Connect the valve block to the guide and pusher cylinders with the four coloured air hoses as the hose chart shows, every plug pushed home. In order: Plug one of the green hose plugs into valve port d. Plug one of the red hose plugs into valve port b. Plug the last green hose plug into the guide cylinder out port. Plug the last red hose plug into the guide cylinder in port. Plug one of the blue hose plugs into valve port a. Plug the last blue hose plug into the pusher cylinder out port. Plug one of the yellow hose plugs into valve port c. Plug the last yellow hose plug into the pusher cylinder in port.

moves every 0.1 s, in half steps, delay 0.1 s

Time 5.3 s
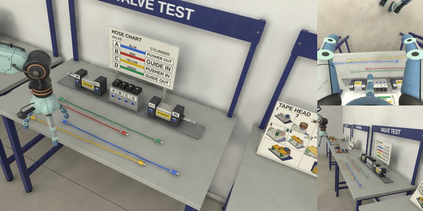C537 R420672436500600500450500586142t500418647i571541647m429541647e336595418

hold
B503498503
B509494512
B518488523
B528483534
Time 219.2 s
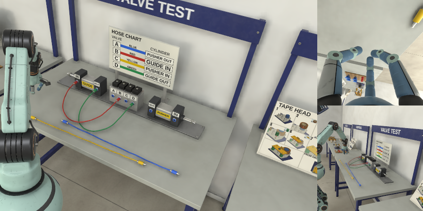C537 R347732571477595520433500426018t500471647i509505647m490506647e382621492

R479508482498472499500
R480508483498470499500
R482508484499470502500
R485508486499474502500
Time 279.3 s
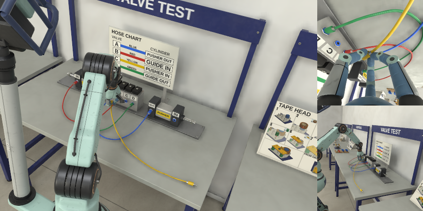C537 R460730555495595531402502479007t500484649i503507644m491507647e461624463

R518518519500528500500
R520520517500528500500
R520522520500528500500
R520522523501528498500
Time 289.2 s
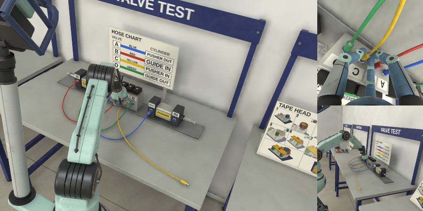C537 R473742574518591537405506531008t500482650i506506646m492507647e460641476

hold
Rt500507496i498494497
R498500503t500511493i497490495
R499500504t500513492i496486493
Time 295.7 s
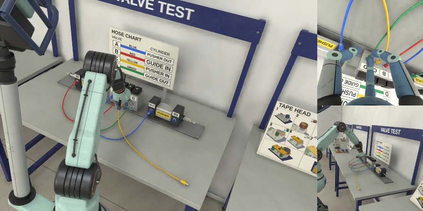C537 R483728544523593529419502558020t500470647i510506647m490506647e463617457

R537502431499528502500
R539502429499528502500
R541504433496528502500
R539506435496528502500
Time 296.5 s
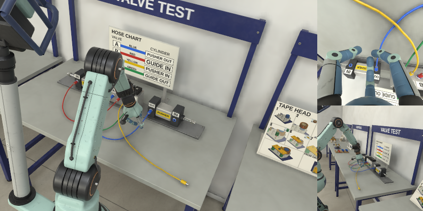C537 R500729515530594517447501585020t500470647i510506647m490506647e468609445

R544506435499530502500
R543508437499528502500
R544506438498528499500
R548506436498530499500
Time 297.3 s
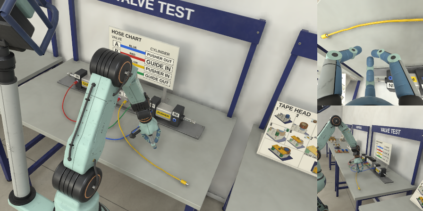C537 R522733485532595501492502600020t500470647i510506647m490506647e476606436

R555510441500528500500
R555510441499528502500
R555512444499528502500
R555514447498526499500
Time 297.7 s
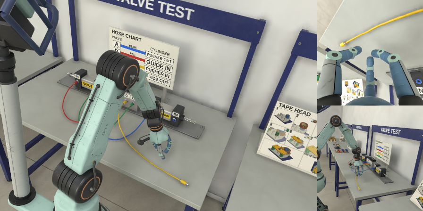C537 R533735474531595496510501599020t500470647i510506647m490506647e481606434

R556516449498524499500
R556520452499524502500
R555530457499522502500
R553540460500518500500
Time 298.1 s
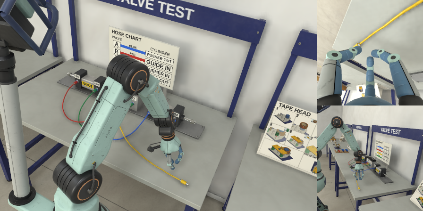C537 R547740461528595489530502595020t500470647i510506647m490506647e491610434

R543544467500514500500
R532540474502510501500
R523530482500508500500
R517520488501506498500
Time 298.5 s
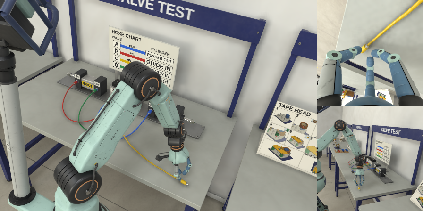C537 R554749455526596487539502592020t500470647i510506647m490506647e499616436

R509508494
hold
R500500500
hold
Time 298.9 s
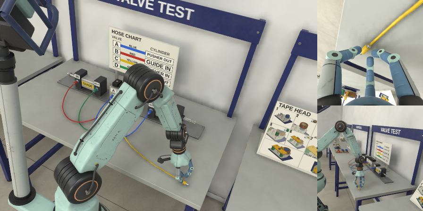C537 R556750455527596487540501592020t500470647i510506647m490506647e501617436

hold
R500502500
R500506500
R500510500
R501514498
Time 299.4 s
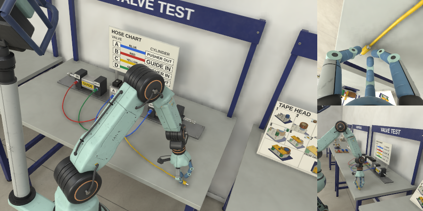C537 R556751455527596487540501592020t500470647i510506647m490506647e501618437

R500514497
R500512497500502500500
R500510497
R500506500
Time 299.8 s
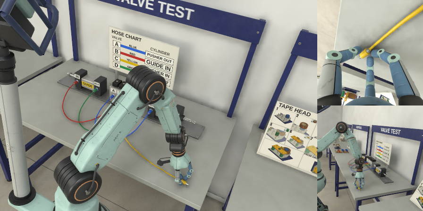C537 R556754454526596487541501591020t500470647i510506647m490506647e503619437

R500502500
Ri501500500
Ri502500500
hold
Rt500510500i494496497m506496497
Rt500511502i491495497
Rt500512501
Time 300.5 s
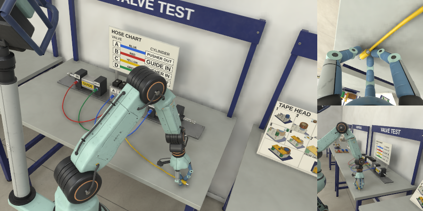C537 R556754454526596487541501591013t500475647i508504645m492504646e503619438

Rt500513500i496498499
Rt500515498
Rt500518496i495496497
Rt500522491i494493494
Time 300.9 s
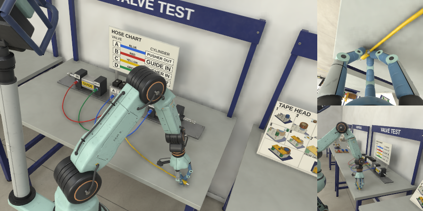C537 R555754454526596487541502591008t500481650i506506646m493506646e503619437

Rt500527486i493489493
Ri493485491m507491495
Rt500524486i491481490m509486494
Rt500523486m507482493
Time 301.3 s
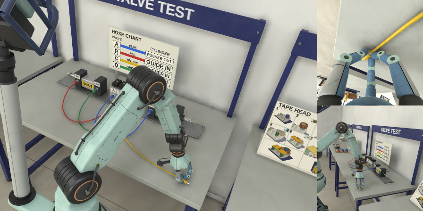C537 R556754454526596487541502591008t500485649i505508646m492509646e503619437

hold
hold
R499494502
R499482502t500507496i498491498m507491495
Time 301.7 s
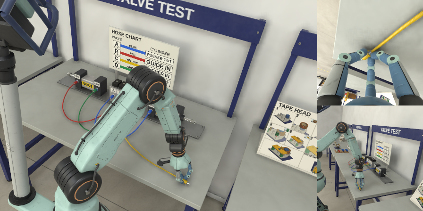C537 R556754454526596487540501591007t500484649i505507645m492507647e502619437

R500468507t500511493i497488496m510487491
R502460511500496500500t500515491i496484495m511485490
R504462521500486500500t500521488i494483493m511484490
R507468528500478500500t500526485i492482490m511484489
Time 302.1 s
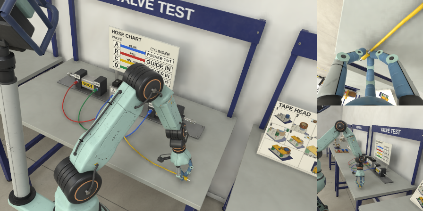C537 R556747456527596488538501592007t500481649i506504646m493505646e498615435

R510476530498474499500i491482489
R511484531498472499500
R512488534500472500500
R512490534500472500500
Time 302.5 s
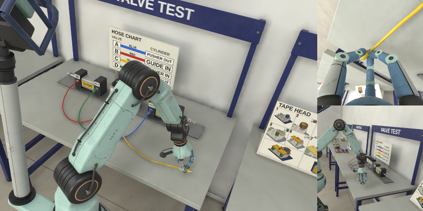C537 R558742463529595492519502598006t500481648i506503646m493505646e497614435

R510492533500472500500
R510494533500472500500
R510494533501472498500
R509494534501472498500
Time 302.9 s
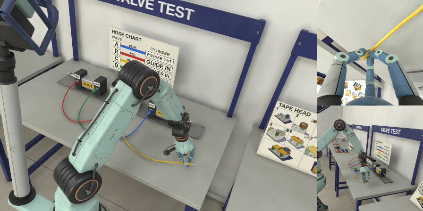C537 R560740471530595499497502600006t500481648i506503646m493505646e497615436

R505494539500472500500
R501496541500472500500
R498496546500472500500
R496494552502472501500
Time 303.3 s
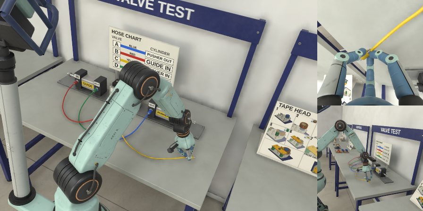C537 R561739480530595505476502597006t500481648i506503646m493505646e497616438

R491496551502472501500
R487498553500472500500
R487498553500472500500
R486498552500472500500
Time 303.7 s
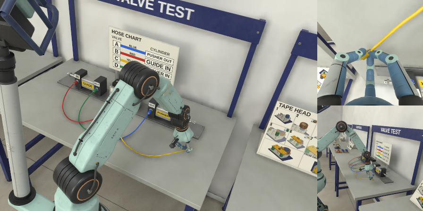C537 R559738492528595511456502590006t500481648i506503646m493505646e497618442

R487498550501472498500
R485500549503472500500
R485500546502472501500
R485500544500472500500
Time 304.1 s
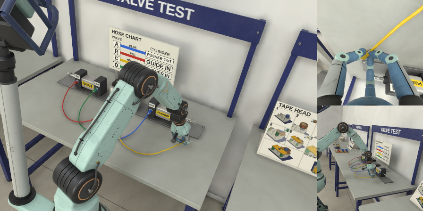C537 R555738503525595518438502578006t500481648i506503646m493505646e496620445

R481500541500472500500
R480500540500472500500
R478502539500472500500
R477504540502472501500
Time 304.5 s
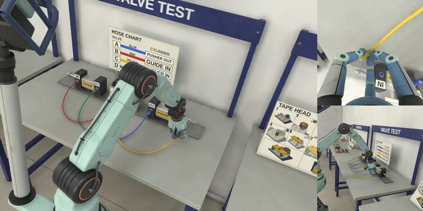C537 R551738512521595522423503563006t500481648i506503646m493505646e495622448

R477502540502472501500
R475502539500472500500
R477502540500472500500
R479504542500472500500
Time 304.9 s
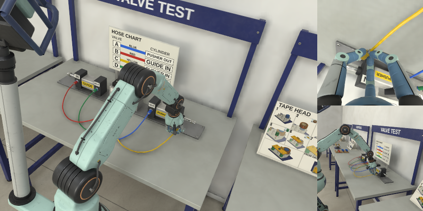C537 R546739521516595526411503545006t500481648i506503646m493505646e495625451

R484504538502476501500
R489506532502480501500
R492504524500484500500
R494502518500490500500
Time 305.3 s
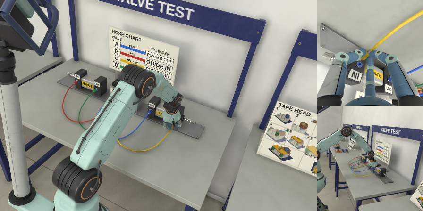C537 R542740529511595528404502529006t500481648i506503646m493505646e495628455

R496502512500494500500
hold
hold
hold
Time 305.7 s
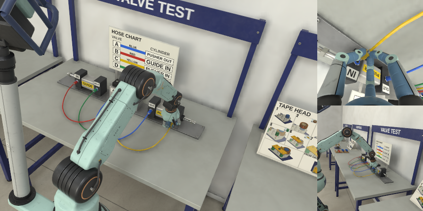C537 R541740531510595529403502525006t500481648i506503646m493505646e495629455

R500500500
R500502503
R501502508
R503502512
R503502512500502500500
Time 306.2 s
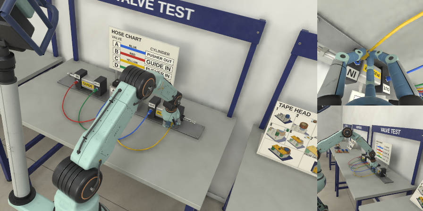C537 R542741532510595529403502525006t500481648i506503646m493505646e495629456

R503502512499502502500
R503502512
R503502510
R502500507
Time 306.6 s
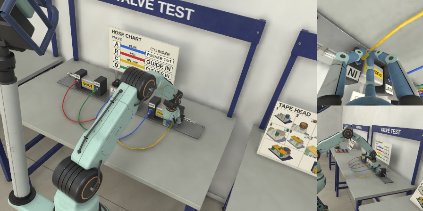C537 R542741535509596528404502526006t500481648i506503646m493505646e496632458

R502500504
R500500503
hold
hold
hold
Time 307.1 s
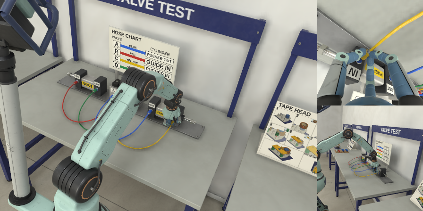C537 R543741535509596528404502526006t500481648i506503646m493505646e496633458

R502502501
hold
R502500504
R502498504497500500500
R504498505
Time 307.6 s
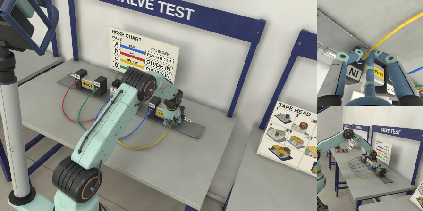C537 R543741536509596527404502526006t500481648i506503646m493505646e496634459

R502498507
R502500507
hold
R502498504t500509498i497498498m504497497
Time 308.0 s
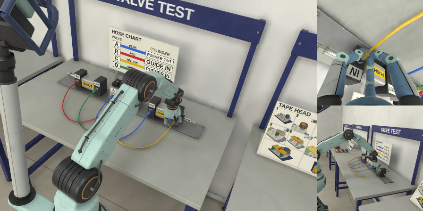C537 R543741537509596527404502526006t500481648i506503646m493504646e497635459

Rt500516496i496497496m507495495
R502500504i494496495m510493493
Rt500519494i492492493m512489491
Rt500523490i490488491m512487490
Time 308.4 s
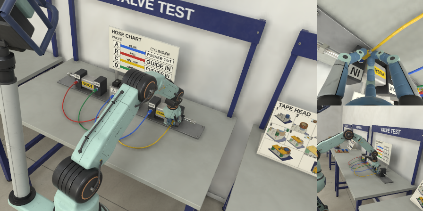C537 R544741537509596527404502526007t500484650i506507646m493507646e497635459

Rt500526486i490484490m511485490
hold
R501502506
R502502507
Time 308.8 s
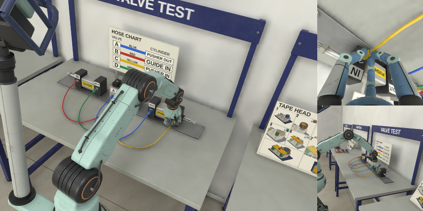C537 R544741537509596526404502527007t500485649i506507646m493507646e497635459

R504502511t500505496i497493498m504493497
R505502514t500508494i495488496m507488494
R507500518t500509493i493484494m509484492
R508502519t500515490i492483492m509482490
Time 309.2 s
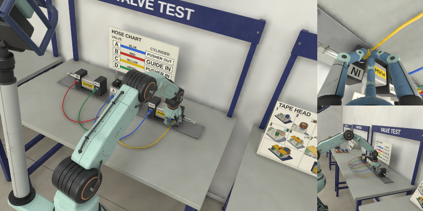C537 R544741538509596526404502526007t500482648i510505647m495505645e497636460

R510502517t500520489i489483490m509481489
R511502518t500523488i488485490
R511502518
R511506516
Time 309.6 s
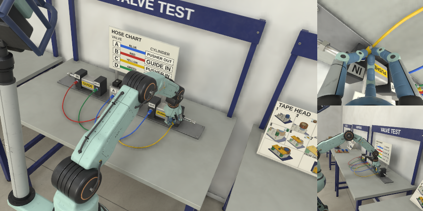C537 R545740539509596526404502527004t500487645i516505649m501499641e497637461

hold
Rt500500502m495504504
hold
Rt500501502
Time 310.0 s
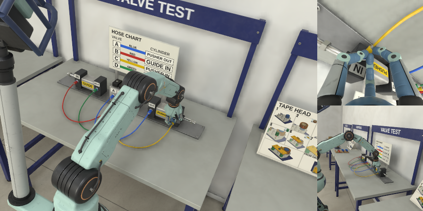C537 R545740540509596526404502527004t500486646i517505649m500500642e497637461

Rt500503501m494503503
R507510510t500505500m491505504
R506510509t500506500m489505505
R502508507t500507499m493503503
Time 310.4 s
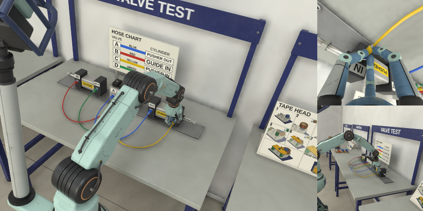C537 R545739539509596526404502527010t500488648i517506650m492504646e497637461

R501506506t500507497m501499499
R499504502t500507495i484484489m506497498
R498502499
R497500498
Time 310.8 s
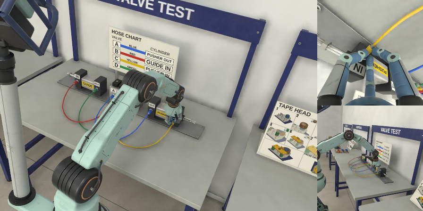C537 R545739539509596526404502527005t500488647i512504648m494503645e497636460

R497500498t500501500m502499499
R498500499
Rt500498501i489490492
R502502501i490491492
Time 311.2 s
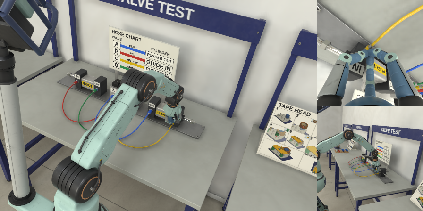C537 R544739538509596527404502526002t500487647i508496645m495503645e497635459

Rt500501499
hold
hold
Rt500491499i502512503m494503502
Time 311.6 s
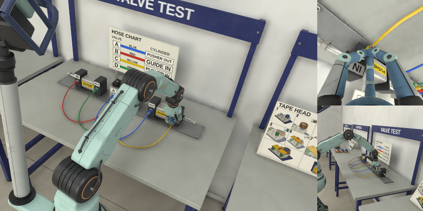C537 R544739538509596527404502526003t500486647i508494644m495502645e497635459

Rt500489499
Rt500487500
Ri506512503
Rt500496500i507511502
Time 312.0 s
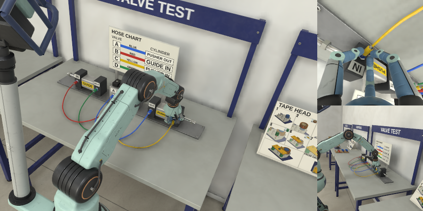C537 R544739538509596527404502526016t500474647i509505646m490505647e497634459

Ri503503501
Ri499496500
Ri497494499
hold
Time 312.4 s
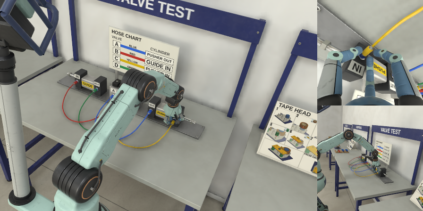C537 R544739538509596527404502526020t500472647i512508648m490505647e497635459

hold
R497500498501502498500i499499499
R496502495505504496500
R496502495509504494500
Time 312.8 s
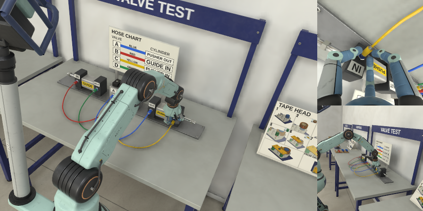C537 R544739538511595528404503528019t500472647i510506646m490505647e496633459

R495504494512504491500
R494510495513504490500
R495510496513504490500
R498510496510502493500
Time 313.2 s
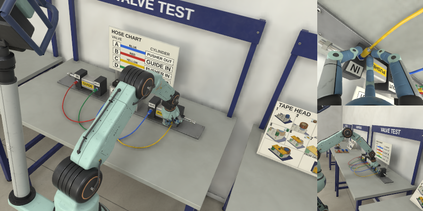C537 R543741537518591537405506531018t500472647i510506646m490505647e494630457

R502510497508500496500
R504508498505500496500
hold
R500502500
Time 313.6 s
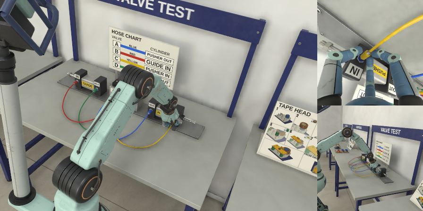C537 R543742537520589540405508531018t500472647i510506646m490506647e494629457

R500502500502500501500
hold
hold
Rt500510500i494496498m499501500
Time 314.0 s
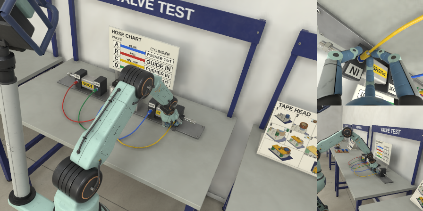C537 R543742537520589541405507531019t500472647i510506646m489506647e494629457

Rt500511501m509495496
Rt500512501
Rt500513500i493495497
R500500500t500514498i491492494m510494495
